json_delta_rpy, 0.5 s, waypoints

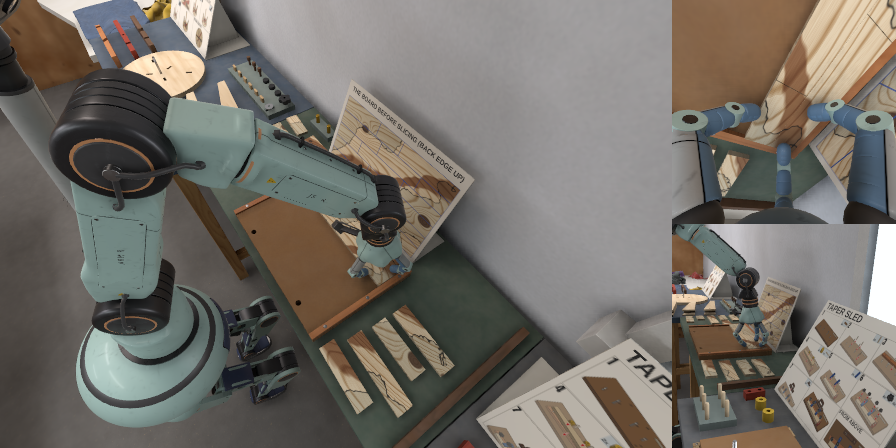R 432 -106 32, 12 2 -99, 98 14 12, 57, tips 0 -37 138, 32 19 138, -32 18 138. Base. Camera 208 -352 693, 23 49 -84, 90 -44 0

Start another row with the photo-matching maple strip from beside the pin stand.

{"arm": {"position": {"x": -5.1, "y": 10.2, "z": 16.0}, "rotation": {"roll": -0.2, "pitch": 0.8, "yaw": -0.1}, "thumb": {"thumb_x": 0.0, "thumb_y": 0.5, "thumb_z": -0.2}, "index": {"index_x": 0.7, "index_y": 0.0, "index_z": 0.0}, "middle": {"middle_x": 0.2, "middle_y": 1.1, "middle_z": 0.6}}, "base": {"forward": -0.5, "left": 0.0, "turn_left": 0.0}}
